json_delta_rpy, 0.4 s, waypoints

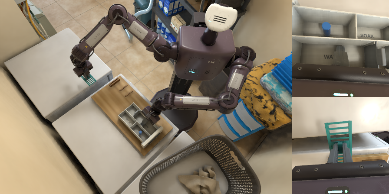R 119 -708 100, 0 1 -100, -74 67 1, 11. L 399 -307 41, 35 -49 -80, -71 -69 11, 0. Base. Camera 755 -295 1149, -44 0 -90, -7 100 3

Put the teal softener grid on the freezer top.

{"right": {"position": {"x": -57.8, "y": -61.5, "z": -19.5}, "rotation": {"roll": 0.0, "pitch": -0.2, "yaw": -0.6}, "grip": 0.00}, "left": {"position": {"x": 0.6, "y": -0.4, "z": -7.6}, "rotation": {"roll": 0.9, "pitch": 0.3, "yaw": 0.3}}, "base": {"forward": -0.1, "left": 0.3, "turn_left": 0.0}}
